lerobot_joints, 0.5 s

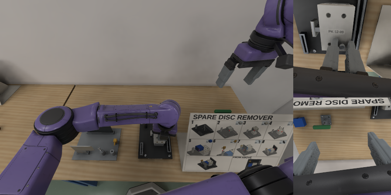R joints 170 81 47 115 9 -163 115, 353 -383 383, 0 0 -100, 10 99 0, 94. L joints 85 -6 85 92 -63 -103 -73, 335 -149 98, 0 0 -100, -39 -92 0, 18. Torso joints 796. Base. Camera 125 -19 658, 63 -16 -76, -24 -97 0
{"right_j1.pos": 169.9, "right_j2.pos": 81.2, "right_j3.pos": 46.7, "right_j4.pos": 114.6, "right_j5.pos": 9.3, "right_j6.pos": -163.5, "right_j7.pos": 115.3, "right_grip.pos": 100, "left_j1.pos": 85.3, "left_j2.pos": -6.3, "left_j3.pos": 84.9, "left_j4.pos": 91.5, "left_j5.pos": -62.7, "left_j6.pos": -103.1, "left_j7.pos": -72.6, "left_grip.pos": 19, "t1.pos": 795.6, "forward.pos": 0.0, "left.pos": 0.0, "turn_left.pos": 0.0}

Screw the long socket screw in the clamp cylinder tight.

{"right_j1.pos": 169.5, "right_j2.pos": 81.6, "right_j3.pos": 46.9, "right_j4.pos": 115.0, "right_j5.pos": 8.7, "right_j6.pos": -163.2, "right_j7.pos": 115.1, "right_grip.pos": 100, "left_j1.pos": 94.3, "left_j2.pos": -7.9, "left_j3.pos": 77.9, "left_j4.pos": 91.3, "left_j5.pos": -58.6, "left_j6.pos": -92.3, "left_j7.pos": -14.3, "left_grip.pos": 19, "t1.pos": 798.3, "forward.pos": 0.0, "left.pos": 0.0, "turn_left.pos": 0.0}
